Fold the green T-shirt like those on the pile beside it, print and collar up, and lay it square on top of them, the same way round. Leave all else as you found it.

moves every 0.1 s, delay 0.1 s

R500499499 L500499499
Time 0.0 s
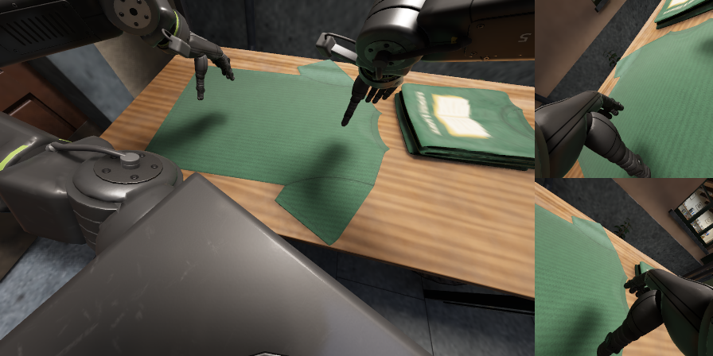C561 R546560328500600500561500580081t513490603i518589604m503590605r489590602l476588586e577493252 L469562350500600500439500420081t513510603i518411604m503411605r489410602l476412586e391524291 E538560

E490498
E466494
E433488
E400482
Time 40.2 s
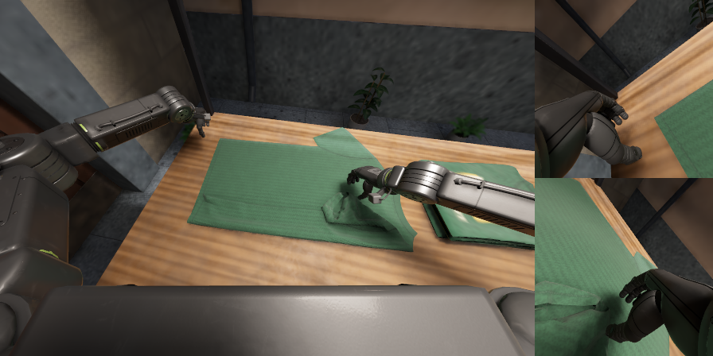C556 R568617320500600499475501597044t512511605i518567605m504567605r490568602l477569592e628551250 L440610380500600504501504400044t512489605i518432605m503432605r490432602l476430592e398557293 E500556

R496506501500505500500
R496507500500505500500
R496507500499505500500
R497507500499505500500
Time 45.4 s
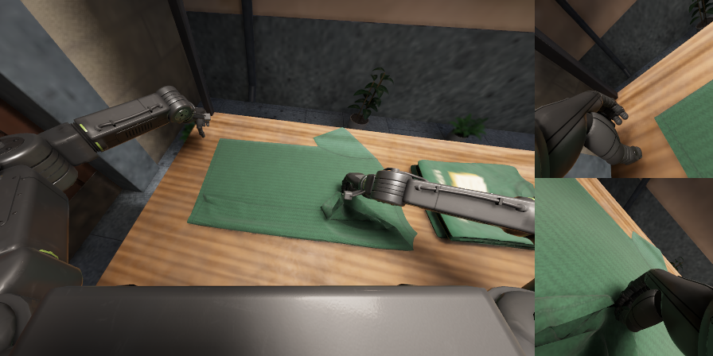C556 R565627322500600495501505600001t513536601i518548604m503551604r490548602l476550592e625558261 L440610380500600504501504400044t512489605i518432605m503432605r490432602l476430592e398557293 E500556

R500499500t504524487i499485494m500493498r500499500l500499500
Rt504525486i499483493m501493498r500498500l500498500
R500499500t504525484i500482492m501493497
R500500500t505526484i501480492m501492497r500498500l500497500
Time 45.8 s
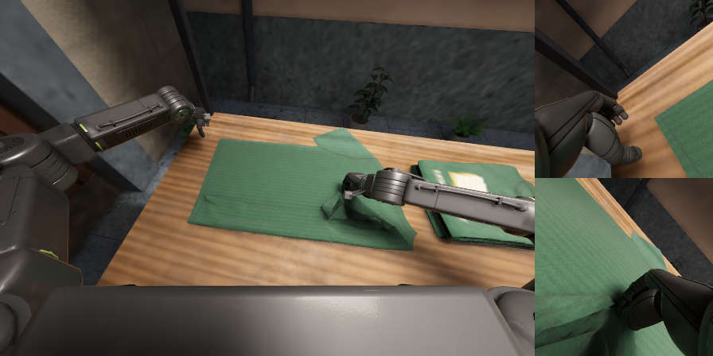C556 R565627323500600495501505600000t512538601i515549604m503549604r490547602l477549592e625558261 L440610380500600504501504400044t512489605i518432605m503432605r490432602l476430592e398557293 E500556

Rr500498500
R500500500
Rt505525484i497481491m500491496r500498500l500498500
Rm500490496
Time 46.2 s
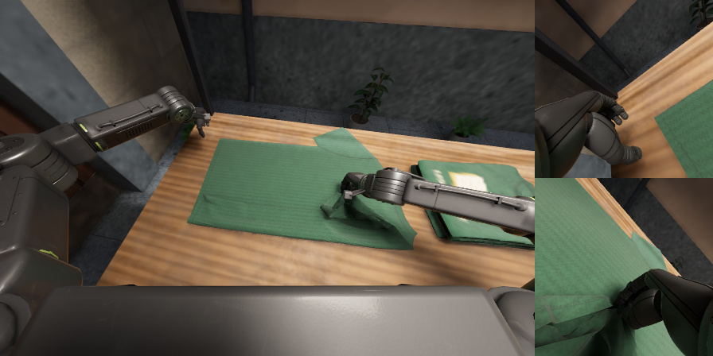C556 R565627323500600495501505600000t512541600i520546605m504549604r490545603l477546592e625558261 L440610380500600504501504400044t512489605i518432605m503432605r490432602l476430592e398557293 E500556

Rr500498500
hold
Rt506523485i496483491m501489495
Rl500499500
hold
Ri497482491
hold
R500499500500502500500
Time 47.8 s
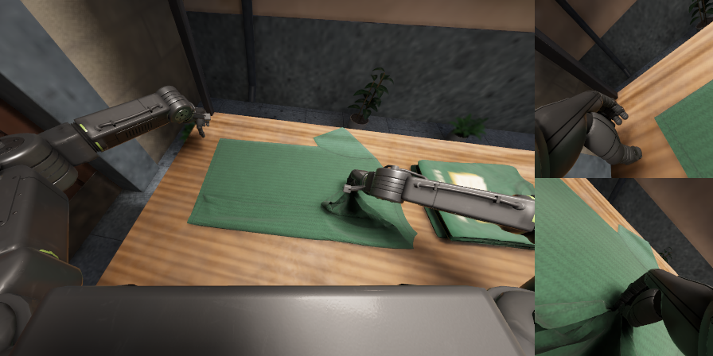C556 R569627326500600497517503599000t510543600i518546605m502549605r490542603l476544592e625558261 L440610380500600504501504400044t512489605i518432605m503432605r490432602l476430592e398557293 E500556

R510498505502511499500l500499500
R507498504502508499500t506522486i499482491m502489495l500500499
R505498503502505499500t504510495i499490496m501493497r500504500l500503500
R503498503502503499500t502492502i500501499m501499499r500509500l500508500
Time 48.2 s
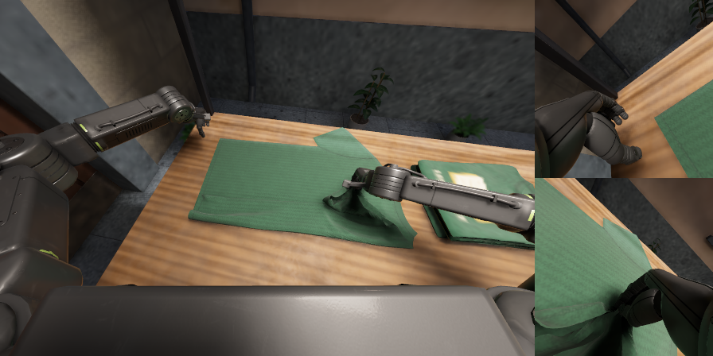C556 R572626327500600500529500596000t511543600i518546605m503549606r490542603l476543592e624558262 L440610380500600504501504400044t512489605i518432605m503432605r490432602l476430592e398557293 E500556

R502499503503501499500t502482504i500508500m500505499r500512500l500511500
R502499503503501499500i500506500m500502499r500507500l501507500
R502499504504500499500t502479503i500511501m500508500r500508500l500509500
R502498505504500499500t501493501i500504501m500503501r500503500l500504500
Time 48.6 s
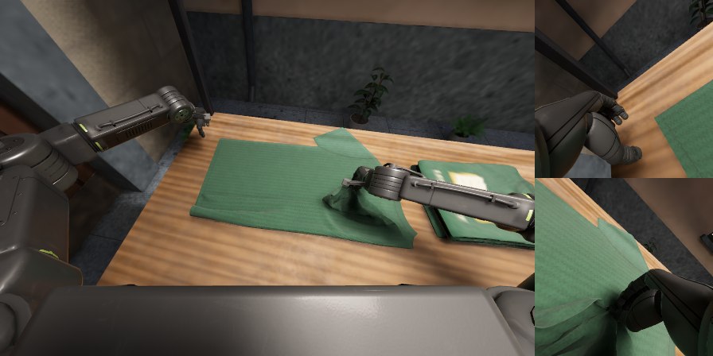C556 R573626329501600502531498595010t512530604i517551605m503552605r490552603l477553592e624559262 L440610380500600504501504400044t512489605i518432605m503432605r490432602l476430592e398557293 E500556

R501498506504500499500t500493500i500507500m500507500r500508500l500508500
R502497507504500498500t500499500i500502500m500503500r500504500l500504500
R502497508504500498500t499494500i500507500m500508500r500508500l500508500
R502496509504500498500t500498500i500502500m500502500r500502500l500503500
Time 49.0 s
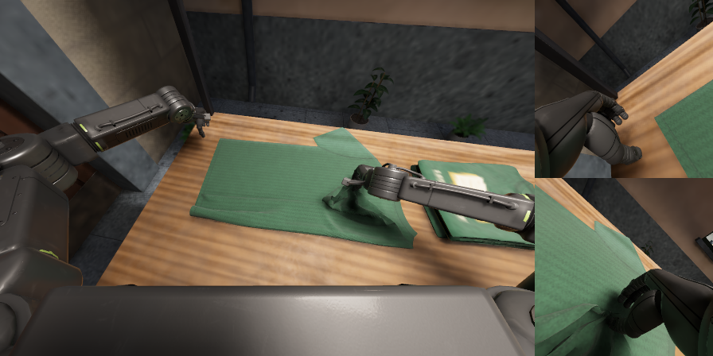C556 R574625331502600506531493595026t513520605i518558605m503558605r490559603l477560592e624559263 L440610380500600504501504400044t512489605i518432605m503432605r490432602l476430592e398557293 E500556

R502495511504499499500t500493500i500507500m500507500r500507500l500507500
R502493512t500494500i500506500m500506500r500506499l500506500
R502490513502498500500
R501487514502498500500
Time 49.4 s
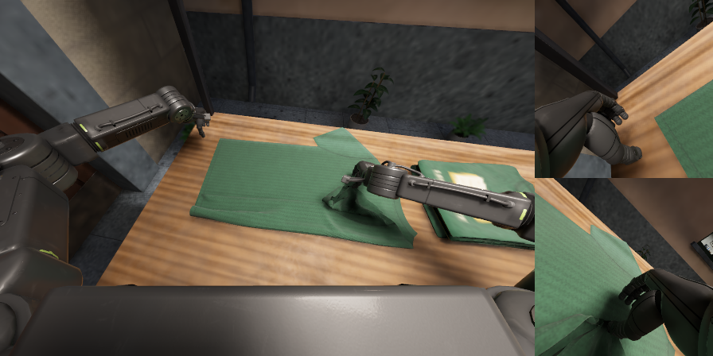C556 R575624334504599510531489595038t513514605i518565606m503565605r490565602l477567592e624559263 L440610380500600504501504400044t512489605i518432605m503432605r490432602l476430592e398557293 E500556

R500485515r500501500e498494508
R500484515502499499500
R500484515502499499500
R500485513
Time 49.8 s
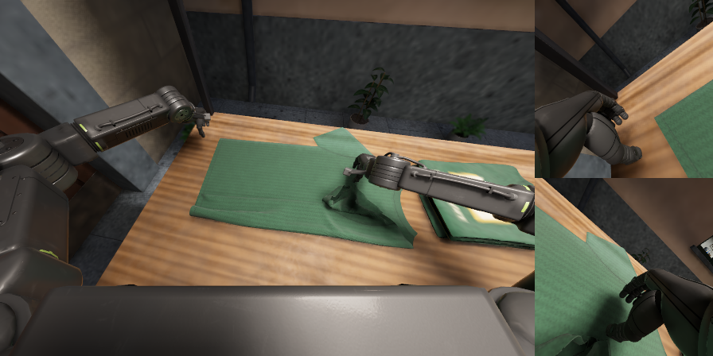C556 R575620339504599512529488595044t513511605i518567606m503568605r490568602l476569592e623558265 L440610380500600504501504400044t512489605i518432605m503432605r490432602l476430592e398557293 E500556

R500486512
R500488509501499500500
hold
hold
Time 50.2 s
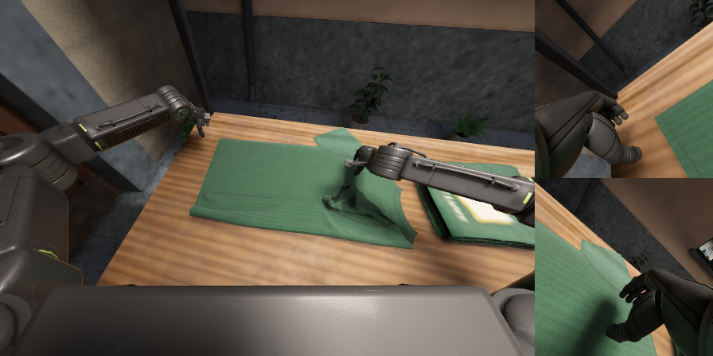C556 R575616343504599513528486595044t513511605i518567606m503568605r490568602l476569592e623557267 L440610380500600504501504400044t512489605i518432605m503432605r490432602l476430592e398556293 E500556

hold
hold
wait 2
B497501499
B488503495
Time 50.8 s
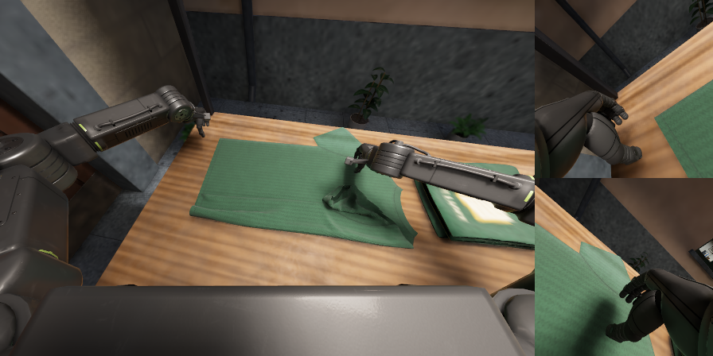C556 R575615344504599513528486595044t513511605i518567606m503568605r490568602l476569592e623556267 L440610380500600504501504400044t512489605i518432605m503432605r490432602l476430592e398556293 E500556

B474506489
R499497496 B460509484
B449512480
B442514477
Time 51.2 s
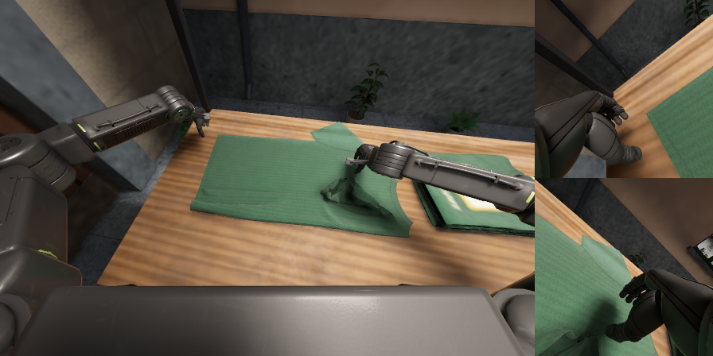C557 R575615343504599513528487595044t513511605i518567606m503568605r490568602l476569592e623556264 L440610379500600503501503400044t512489605i518432605m503432605r490432602l476430592e397556290 E500556

B440515476
B443514477
B450512480
B461510484
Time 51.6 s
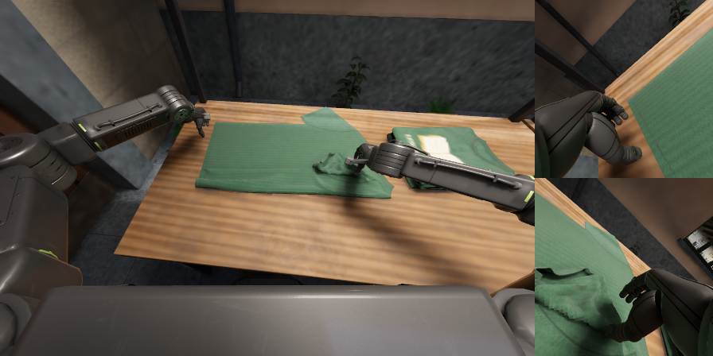C556 R575615344504599513528486595044t513511605i518567606m503568605r490568602l476569592e623556268 L440610381500600504501504400044t512489605i518432605m503432605r490432602l476430592e398557293 E500556

B474507489
B488503495
hold
hold
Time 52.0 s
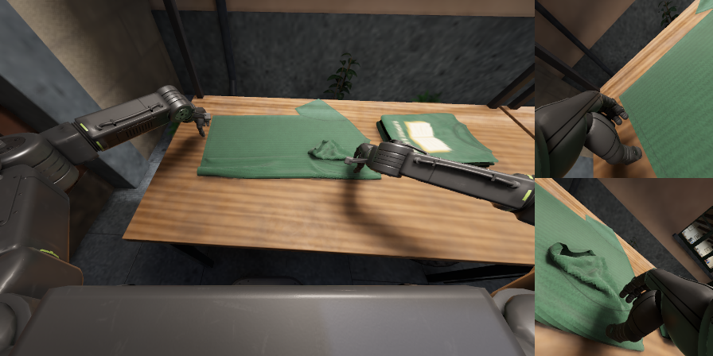C556 R575615345504599514528486595044t513511605i518567606m503568605r490568602l476569592e623557269 L440610381500600504501504400044t512489605i518432605m503432605r490432602l476430592e398557295 E500556

hold
hold
hold
hold
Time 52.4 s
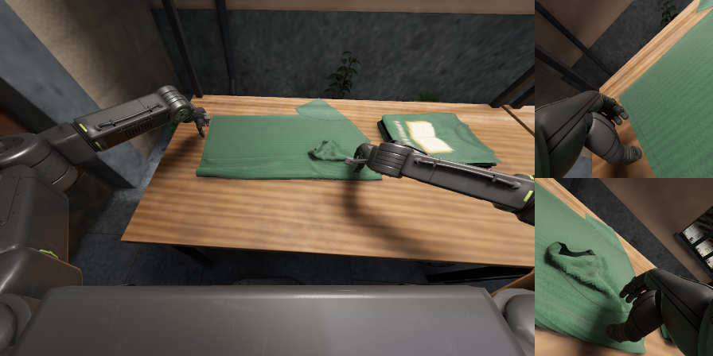C556 R575615344504599513528486595044t513511605i518567606m503568605r490568602l476569592e623556266 L440610380500600504501504400044t512489605i518432605m503432605r490432602l476430592e398556292 E500556

hold
hold
hold
hold
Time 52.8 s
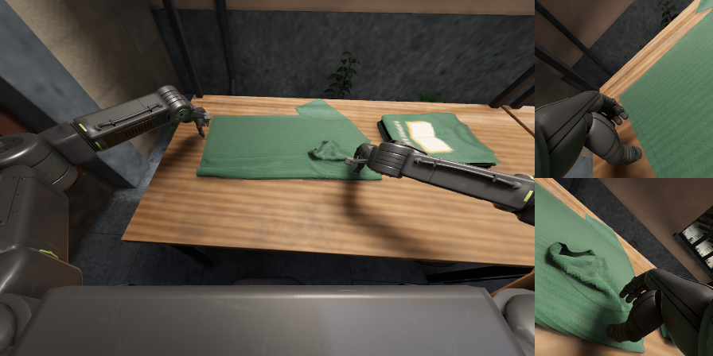C556 R575615344504599513528486595044t513511605i518567606m503568605r490568602l476569592e623556267 L440610380500600504501504400044t512489605i518432605m503432605r490432602l476430592e398556293 E500556

hold
hold
hold
R498499507499502501500t500503500i500498500m500499500r500498500l500499500 L500500494t501496500i500501500m500501500r500502500l501502500
R496499516498504501500t500508499i500496499m500498499r500497500l500498500 L500501488t501491499i499504500m500502500r500503500l501503500
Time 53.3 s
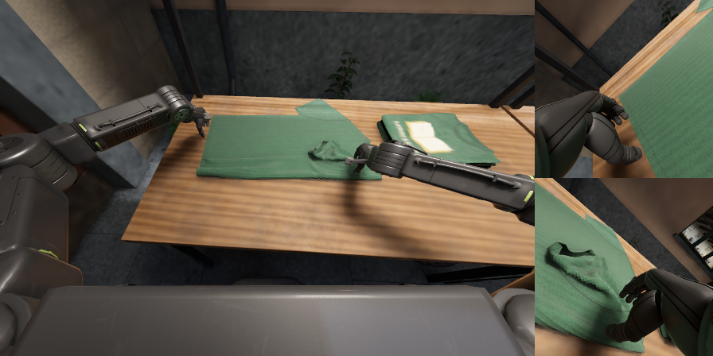C556 R575615344504599513528486595044t513511605i518567606m503568605r490568602l476569592e623556267 L440610380500600504501504400044t512489605i518432605m503432605r490432602l476430592e398556293 E500556

R495499526496506502500t500503500i500498500m500499500 L500503482499500500500t500497500i500501500m500501500
R493500532495508502500t501509499i500495500m500497500r500498500l500498500 L500504478t500493499i500504500m500503500r500502500l500502500
R492500536494510503500t500499500i500499500m500500501 L500506475498499500500t500502500i500501500
R491500538494511503500m500498500r500498500l500498500 L501506473498499500500t500501500i500502500m500503500r500502500
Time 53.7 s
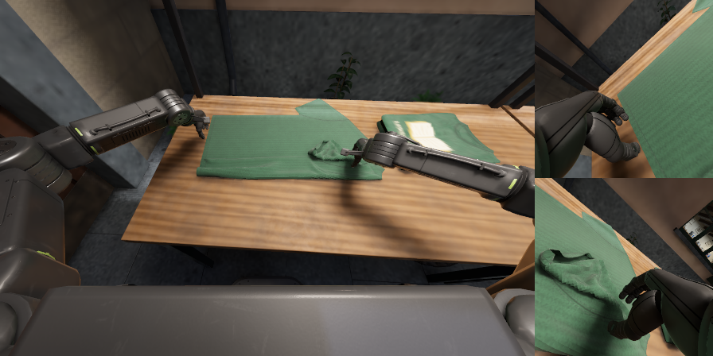C556 R574615351503599510533490594036t513516604i518564605m503566605r490565602l476567592e620557273 L440611376500600503501503400037t513483604i518435605m503434605r490435602l477433592e395557291 E500556

R492500539493512503500m500498500 L501507473498499500500l500501500
R492500539493512503500t500499500i500499500m500497500r500498500l500498500 L501509472t500501500i500502500m500502500r500502500
R493501536494512503500t500504500i500498500m500499500e470501535 L501510473498500500500t500496500i500502500l500502500
R494502534495511503500t500501500m500498500r500498500 L501511475497500500500t500499500m500502500r500502500l500500499
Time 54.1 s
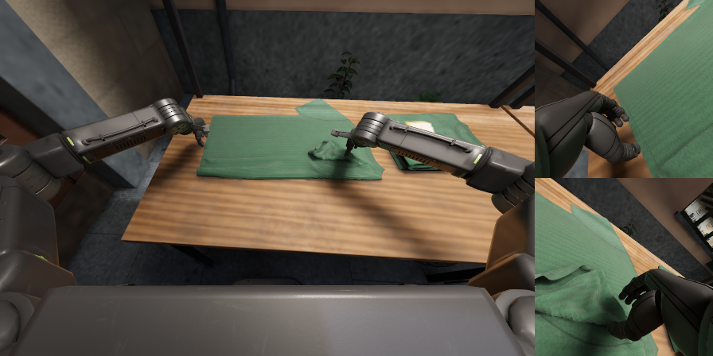C556 R571615362500600501544498590035t513516604i518563605m503564605r490564602l476565592e612559284 L440613368500600502502502400035t513484604i518437605m503437605r490437602l477434592e392558287 E500556

R494504531497510502500t500505500i500498500r500499500l501499500 L501512477t500495500i500502500r500501500l500502500
R495507529498509501500t500501500i500499500m500498500r500498500l501498500 L501513478t500499500r500502500l500501500
R496510525499508500500t500504500i500498500r500499500 L501513480498500500500t500496500i500502500m500501500r500501500l500502500
R497513522500507500500t500499500i500501500r500498500 L501513482t500501500m500502500r500502500l500502500
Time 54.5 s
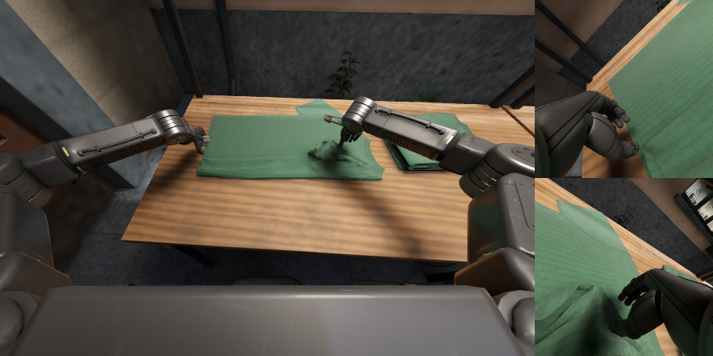C556 R569617372498600496554505584029t513519604i518561605m503562605r490562602l477564592e603560293 L441617361500600500502500400029t513481604i518439605m503439605r490438602l477436592e389559283 E500556

R497514518500506500500t500504500i500498500m500498500l500499500 L501513484498500500500t500497500i500502500l500502500
R498514515501505500500t500499500i500499500m500498500r500498500l500499500 L501513486t500501500i500499500m500501500r500502500l500502500
R498513512501505500500t500504500i500498500l500498500 L501511489498500500500t500496500i500502500m500501500r500501500
R499511509501504500500t500499500 L501510491t500501500i500501500e500501500
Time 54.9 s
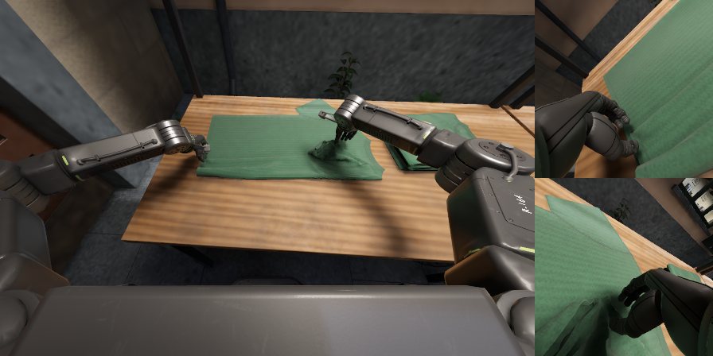C556 R568621379497600495560505580026t513521604i518559605m503560605r490560602l477562592e596562298 L441621356500600498502498400026t513479604i518441605m503441605r490440602l477438592e388560281 E500556

R500508505500503500500t500499500 Li500501500
R500504502
hold
L500500498
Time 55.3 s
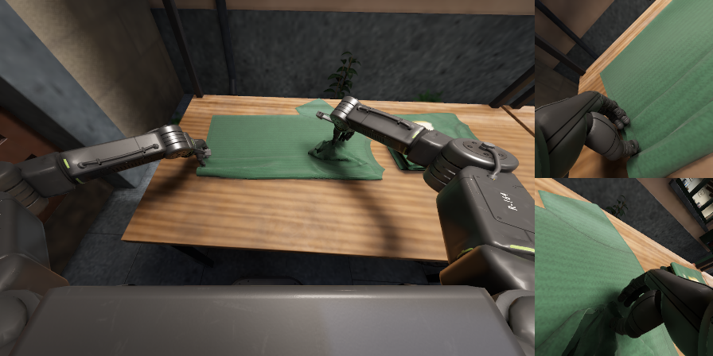C556 R568624382497600496562505578026t513520604i518558605m503559605r490559602l477561592e593564300 L441623354500600497502497400026t513480604i518441605m503441605r490441602l477439592e388561281 E500556

hold
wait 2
R500501499 L500501499
R500503499501500500500 L501503499
R500505499 L501506498501500499500
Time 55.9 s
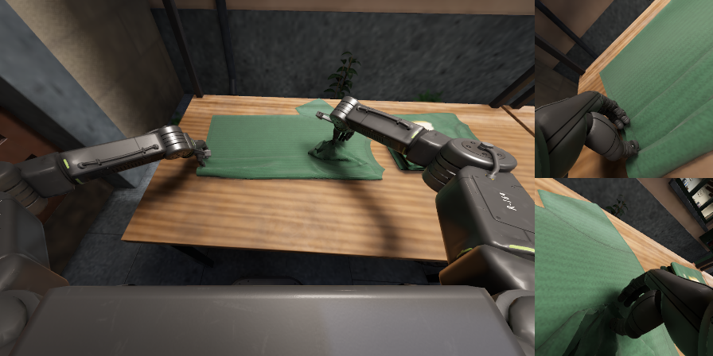C556 R568624382497600496563505578026t513520604i518558605m503559605r490559602l477561592e592564300 L441624354500600497502497400026t513480604i518441605m503441605r490441602l477439592e388560281 E500556

R500505498501500499500 L501507498
R500505498501500499500 L501507498
R500505498 L501507498501500500500
R500504498 L501506498
